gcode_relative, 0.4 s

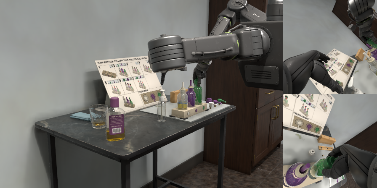R 443 -126 146, 0 0 -100, 74 -67 0, 26, tips 14 19 105, 20 58 106, 5 57 105, -8 35 48, -18 34 44. L 476 136 220, 47 -43 -77, -57 51 -64, 80, tips 13 7 104, 18 -86 105, 3 -85 106, -11 -86 103, -24 -86 87. Base. Camera -310 1153 397, 65 -73 -20, -75 -66 -1

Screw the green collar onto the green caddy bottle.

T1 G91 G1 X-0.1 Y1.6 Z0.2 A0.5 B0.4 C42.7 S44.1
T1 M100 (thumb) -0.7 -8.7 0.2
T1 M100 (index) 0.0 8.8 0.0
T1 M100 (middle) 0.0 8.8 0.0
T1 M100 (ring) 0.1 -1.4 4.2
T1 M100 (little) -0.5 -0.5 3.8
T2 G91 G1 X0.0 Y0.4 Z-0.1 A0.0 B0.0 C0.0 S79.8
